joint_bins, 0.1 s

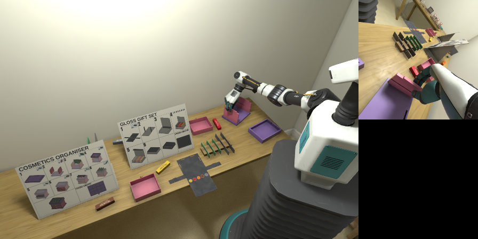R joints 34 46 41 73 -89 -102, 424 -546 890, 7 -3 -100, 40 92 0, 15, tips 15 32 125, 25 62 126, 6 62 125, -10 43 56, -22 41 51. Torso joints 451. Base. Camera 281 725 1981, 28 -66 -69, -93 -37 -2

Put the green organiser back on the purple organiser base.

124 135 140 134 126 142 48 128 129 128 127 127 128 128 127 128 128 128 129 128 128 128 128 128 128 128
